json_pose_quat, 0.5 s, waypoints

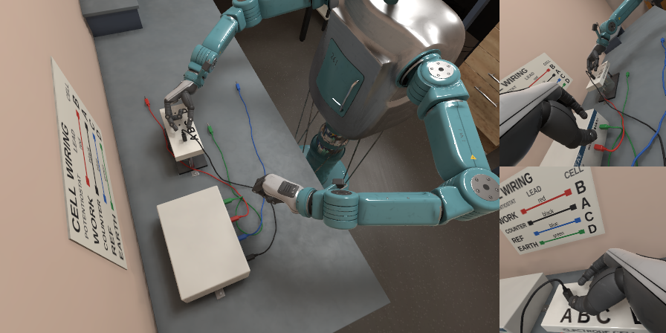R 679 -4 1025, 12 85 -51, 98 -17 -5, 13, tips 15 27 124, 15 67 125, 7 43 74. L 542 305 1046, 22 -27 -94, -59 73 -34, 13, tips 15 -27 125, 15 -66 125, 7 -44 74. Base. Camera 726 552 1711, -24 -44 -87, -92 38 6
{"right": {"position": [0.679, -0.004, 1.025], "rotation": [0.333, -0.674, -0.550, -0.363], "gripper": 0.013, "thumb": [0.015, 0.027, 0.124], "index": [0.015, 0.067, 0.125], "middle": [0.007, 0.043, 0.074]}, "left": {"position": [0.542, 0.305, 1.046], "rotation": [0.059, -0.328, 0.928, -0.165], "gripper": 0.013, "thumb": [0.015, -0.027, 0.125], "index": [0.015, -0.066, 0.125], "middle": [0.007, -0.044, 0.074]}, "base": [0.000, 0.000, 0.000]}

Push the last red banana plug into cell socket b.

{"right": {"position": [0.670, -0.102, 1.082], "rotation": [0.192, -0.722, -0.629, -0.213], "index": [0.015, 0.066, 0.125], "middle": [0.007, 0.044, 0.073]}}
